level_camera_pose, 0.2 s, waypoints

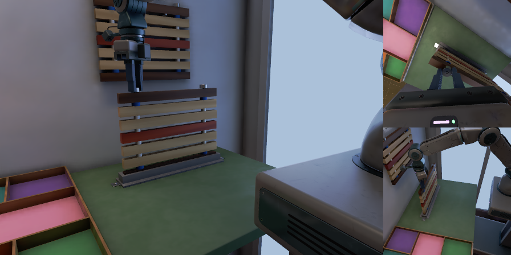R -159 38 723, 0 100 0, 36 0 93, 24. Base. Camera 315, 0 21 98, 100 1 0
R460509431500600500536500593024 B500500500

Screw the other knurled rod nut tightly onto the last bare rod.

R460510431500600500536500593038
